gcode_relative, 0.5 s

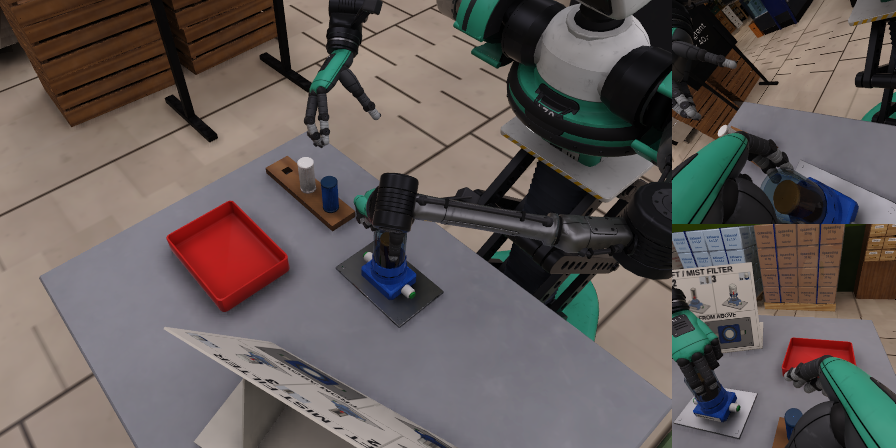R 450 -186 192, 0 64 -77, 100 0 0, 96, tips 15 -12 123, 21 106 124, 4 106 125, -13 107 122, -28 104 102. L 518 19 116, 0 0 -100, 50 87 0, 48, tips 15 -13 125, 25 -76 126, 5 -76 125, -10 -40 61, -21 -40 55. Base. Camera 904 468 809, -36 -57 -74, -82 57 -5

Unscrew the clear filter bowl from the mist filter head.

T2 G91 G1 X0.2 Y-0.5 Z-0.5 A0.1 B0.0 C4.6 S32.7
T2 M100 (ring) 0.1 -0.9 -4.1
T2 M100 (little) -0.6 -0.5 -2.6
